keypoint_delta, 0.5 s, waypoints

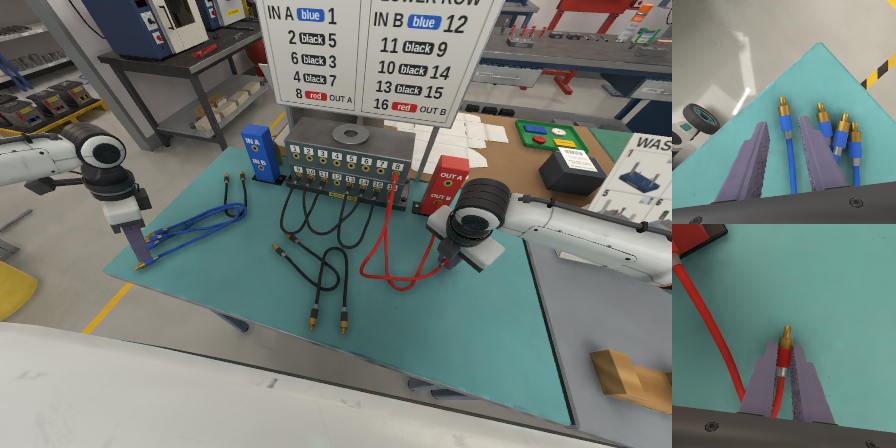R 273 490 268, 23 96 16, 58 0 -82, 15. L -465 460 281, -24 95 -21, -65 1 76, 34. Base. Head 10 52. Camera 1364, 0 79 62, 100 0 0

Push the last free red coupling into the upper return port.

R496405524481499501476499539 L500500500 B500500500 E500500
